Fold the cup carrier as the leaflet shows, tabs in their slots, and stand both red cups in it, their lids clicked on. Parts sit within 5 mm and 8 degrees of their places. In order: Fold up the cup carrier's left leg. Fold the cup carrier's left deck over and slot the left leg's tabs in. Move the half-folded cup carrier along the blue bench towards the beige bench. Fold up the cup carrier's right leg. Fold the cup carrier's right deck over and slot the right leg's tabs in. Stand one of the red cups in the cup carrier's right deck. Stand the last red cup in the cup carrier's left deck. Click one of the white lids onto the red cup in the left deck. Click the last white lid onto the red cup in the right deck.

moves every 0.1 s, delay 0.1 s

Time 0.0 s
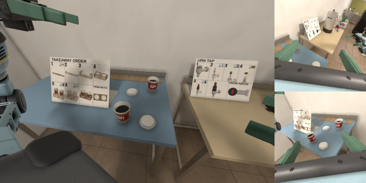C537 R557533278447525581584503554110e624577199 L461499321593524526527500404110e383558307 E531537

hold
R500497500 L500497500
R500490499e499491500 L499490499e492488493
R499482499e498483498 L499482498e489479489
R499475499501500499500e498476498 L499476498501500500500e490473489
R500472500e499473500 L499472499e489469488
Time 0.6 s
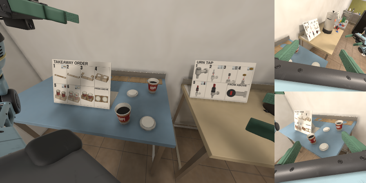C537 R558532279447525581584502554110e624577201 L461498322593524526527501404110e380556305 E531537

R500473500e499474499 L499473500e490469489
R499476499e498476497 L500476499e493473492
R500479500e497479495 L500479500e496477494
R501481501e496480493 L501481501e497479494
R501487501e495483489 L501486502e499485496
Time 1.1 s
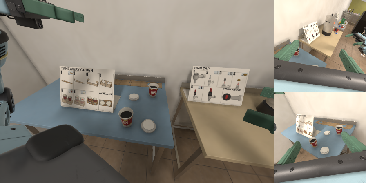C537 R561532284447525581584502555110e626577204 L464499327594524526527501404110e379555305 E531537

R501495501499500501500e496490490 L502495503499500500500e500493497
R501501502
R500502501
L499499500
hold
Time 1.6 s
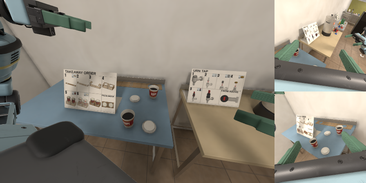C537 R562536286447525581584503555110e626580203 L466502330594524526527500404110e380558306 E531537

R500499500
R503501506498502499500 L500492500499498501500
R507505514496504498500 L500480502497496502500
R509507519494504498500 L498473504496493503500
R510508520493505498500 L497473506494490504500e478430453
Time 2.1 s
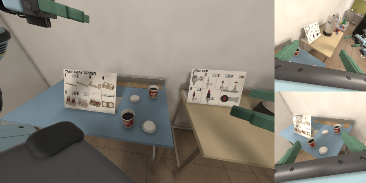C538 R565538292451531581586504551110e626578206 L465495331591528531533497406110e372541296 E531537

R510507520493506498500 L497474507493489504500e492438463
R512508522493506497500 L499475508492489505500e503448476
R515510529491507496500 L499481511490485506500
R517513535489509496500 L498490514488481508500
R519513537489510496500 L496504516487480509500
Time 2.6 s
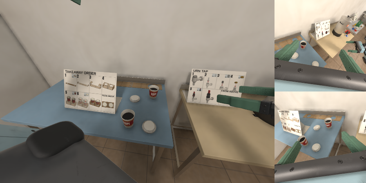C538 R572544306463547580592506538110e624572217 L465484336576545547558486419110e373510280 E531537

R519514538488510495500 L496520519486479509500
R519514538488510495500 L495533522486479509500
R519514538488510496500 L495542522486479510500
R519514538488510496500 L495548521486479510500
R519514537488510495500 L495551520487480509500
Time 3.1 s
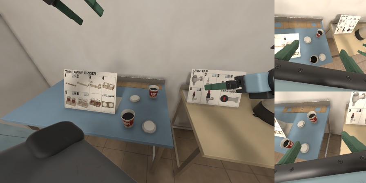C537 R583552327482567572598506520110e618563233 L463503348545571555587481454110e382495274 E531537

R520514536488510495500 L495554519488481508500e520484508
R519513536488510495500 L496555517488482508500e518491518
R515510531490509496500 L497546514490486507500e516494518
R511507523493507497500 L497535510493490505500e511498515
R507504512496503498500 L498519504e504501510
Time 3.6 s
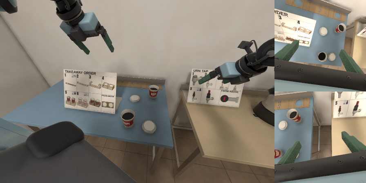C538 R591558344498581558600501503110e607553247 L461529356518586548598488485110e391489281 E531537

R503501503499501499500 Le500501504
L500499499500500500500
R500501500
hold
hold
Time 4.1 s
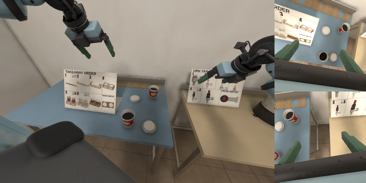C537 R592559345499582557600500502110e606552248 L461531357517586548598488486110e391490282 E531537

R499499500
R499499500
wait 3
B500501500
B501504500
B502507500
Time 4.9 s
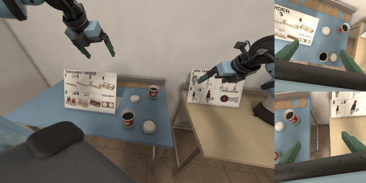C537 R592558345499582557600500502110e606552249 L461531357517586548598488486110e391490283 E531537

B502509500
B503512500
B503515499
B504517499
B505520500
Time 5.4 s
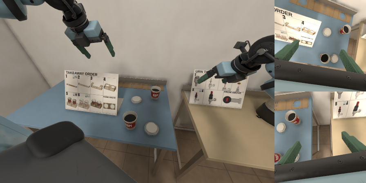C537 R592558345499582557600500502110e605552249 L461531357517586548598488486110e390490283 E531537

B505522500
B506524499
B506526499
B506529500
B507531500
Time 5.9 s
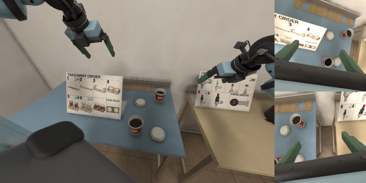C537 R592558345499582557600500502110e605552250 L461531357517586548598488486110e390490284 E531537

B508532499
B508533499
B508535499
B508536499
B509537499
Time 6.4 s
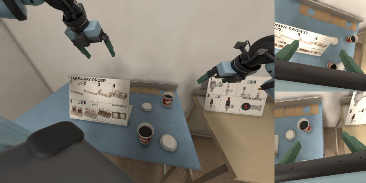C537 R592559345499582557600500502110e605552250 L461531357517586548598488486110e390490284 E531537

B509538499
B509539499
B509539499
B509539499
B509539500
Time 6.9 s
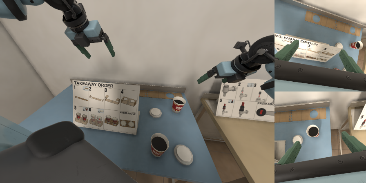C537 R592558345499582557600500502110e605552250 L461531357517586548598488486110e390490284 E531537

B509538500
B509538499
B509538499
B509537499
B508536499
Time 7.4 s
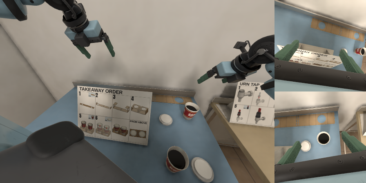C537 R592558345499582557600500502110e605552250 L461531357517586548598488486110e390490284 E531537

B508534499
B508533499
B508532499
B507530500
B506528500
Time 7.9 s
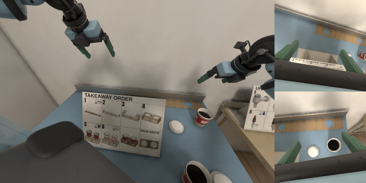C538 R592558345499582557600500502110e605552249 L461531357517586548598488486110e390490283 E531537

B506526499
B506524499
L501500500 B505521500
B504519500
B504516499
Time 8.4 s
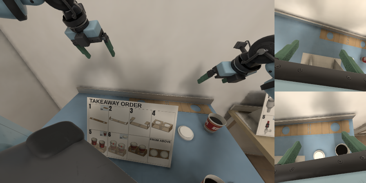C538 R592559345499582557600500502110e606552249 L461531357517586548598488486110e391490283 E531537

B503514499
B503511500
B502509500
B501506500
hold
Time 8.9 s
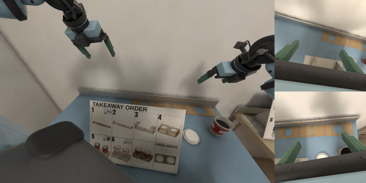C538 R592559345499582557600500502110e606552248 L461531357517586548598488486110e391490282 E531537

hold
hold
hold
hold
hold
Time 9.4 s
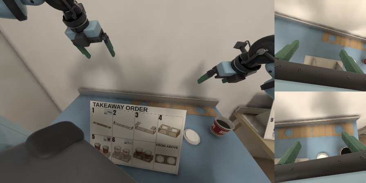C537 R592558345499582557600500502110e606552248 L461531357517586548598488486110e391490282 E531537

hold
hold
E492503
E469513
E436528
E404542
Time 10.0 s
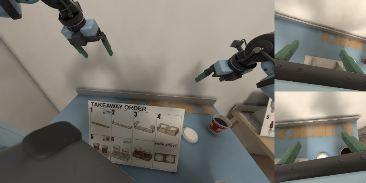C539 R583558352495582557600500509110e605551256 L452530354514586549599488493110e388489275 E527539

E380552
E371556
E377553
E399543
E434528
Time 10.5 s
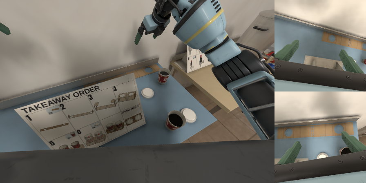C555 R494552380462582543575500566110e568546315 L386524303482586548584488553110e382483202 E490555

hold
hold
hold
hold
hold
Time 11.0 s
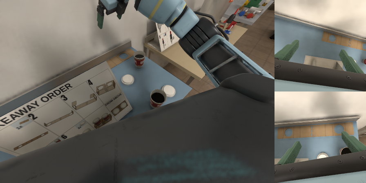C559 R469551377455582536563500578110e553544326 L376523284474586544574488566110e389482183 E481559

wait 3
L497500499500499500500
L494501496501498499500
L491501494501498499500
L487502492501497499500
L484503491502496498500
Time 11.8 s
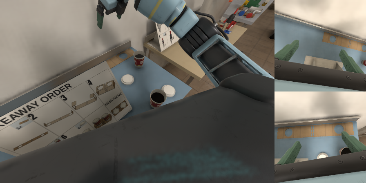C559 R469551377455582536563500578110e553544326 L372524281474586544571486569110e387484181 E481559

L482504489503495497500e497509488
L479505486503494497500e497509486
L478507484502494497500
L476510484502494497500
L475514483503493496500
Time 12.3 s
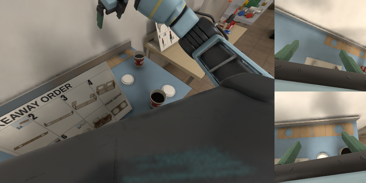C559 R469551378455582536563500578110e553544326 L360527274474585546562478575110e384491173 E481559

L476516483503493495500
L477520483503494494500
L478523484503494494500e491524487
L480527485502494493500e491526489
L482530488502495493500e490528491
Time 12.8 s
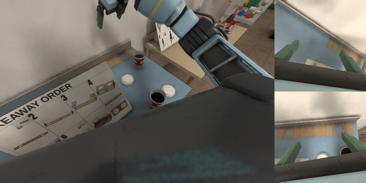C559 R469551377455582536563500578110e553544326 L347539265479585548550467580110e380504165 E481559

L485533491502496493500e490529492
L488535494501496493500e489529496
L492538498500497493500e488530501
L497539503500499492500e489530502
L500540507500500493500e489530505
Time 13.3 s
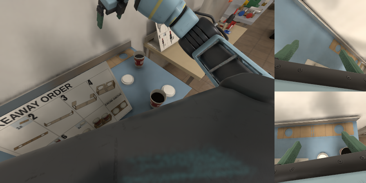C559 R469551377455582536563500578110e553544326 L342559263489586549540458582110e374521164 E481559

L503539510500501494500e489529509
L507537514499503494500e489527512
L511536517498504495500e489525516
L514534520498504496500e490522517
L516532521498505497500e490519520
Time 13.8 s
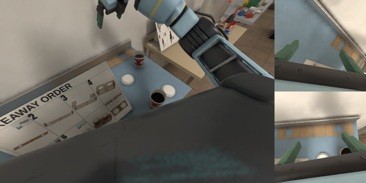C559 R469551377455582536563500578110e553544326 L346580271501588548539456581110e368535171 E481559

L516528522497506498500e490515522
L517526522497507499500e492512524
L518523522497507500500
L517519521497507502500
L516517520496507503500e494507524
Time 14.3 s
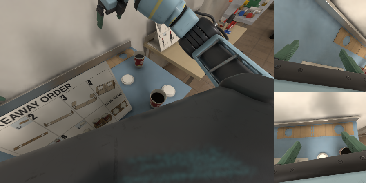C559 R469551377455582536563500578110e553544326 L355593283507590542549460577110e363542184 E481559

L515515518496507503500e495501524
L512511517497506504500e496495522
L510509515497506505500e497493522
L508507513496506506500e498493521
L506506511496506506500e499492519
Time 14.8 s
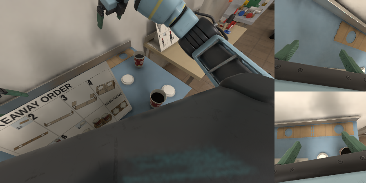C559 R469551378455582536563500578110e553544326 L362600292504594535562470573110e362541197 E481559

L505505510497505506500e499492517
L502503508498504506500e500491516
L501502506497504505500e500492512
L500498506498503505500e501491513
L499502504498502505500e501493511
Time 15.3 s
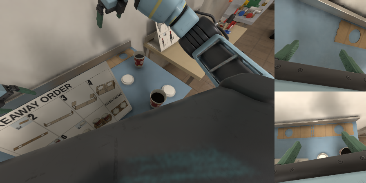C559 R469551377456582536563500578110e553544326 L363602296497596529570481569110e362536205 E481559

L498499505499502504500e501491509
L499501502498502503500
L499499501498502503500
L499498501
L499499501500500501500
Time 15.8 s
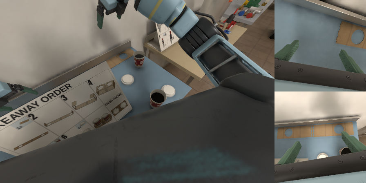C559 R469551378455582536563500578110e553544326 L362601298492596527573487567110e362533208 E481559

hold
hold
hold
R499502501
R495508502501500501500
R490515505502501502500e501503500
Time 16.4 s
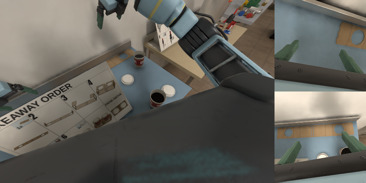C559 R468553378455581536563500578110e552545326 L362601298491596527573488567110e362533208 E481559

R487523507503501502500e502502501 L500501500
R485529509503501503500e502504500
R483537509503501504500e501506500
R483541509504500504500e502506500
R486546508504500504500e503508500
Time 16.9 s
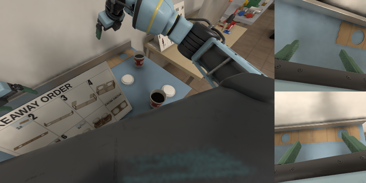C559 R460570383452576542564498576110e553547326 L362601298491596527573488567110e362533208 E481559

R489547507504499505500e504508500
R493547506503499505500e505508499
R496546504502499505500e504508500
R499541502502498504500e504507500 Le500497501
R501535501502498503500e504506499
